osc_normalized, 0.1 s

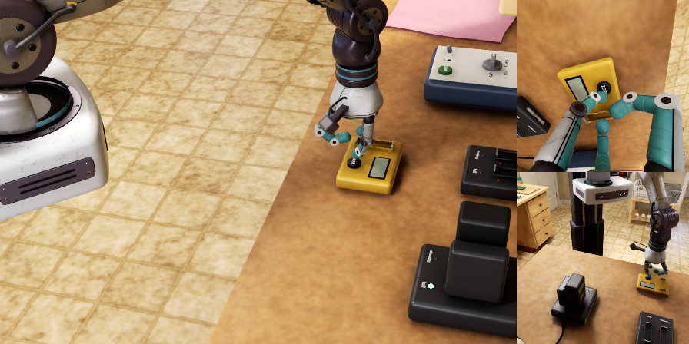R 532 -8 957, 2 0 -100, 0 100 0, 8, tips 0 0 123, 14 8 91, -14 8 91. Camera -72 -891 1686, 36 73 -58, 88 -47 -4

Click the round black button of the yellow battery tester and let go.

[-0.012, 0.004, 0.118, 0.000, 0.000, 0.000, 0.86, 0.000, 0.008, 0.003, 0.000, 0.000, 0.000, 0.000, 0.000, 0.000]
